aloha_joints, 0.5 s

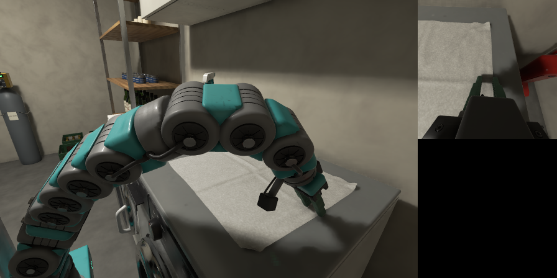R joints 17 10 13 7 -4 29 -33, 620 -390 866, 60 -7 -80, -12 -99 0, 24. Torso joints 214. Camera 233 -537 1155, 53 77 -37, 83 -56 2
[0.303, 0.179, 0.235, 0.117, -0.076, 0.502, -0.571, 0.30, 0.214]

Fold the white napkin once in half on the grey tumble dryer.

[0.303, 0.178, 0.235, 0.119, -0.077, 0.500, -0.571, 0.17, 0.214]
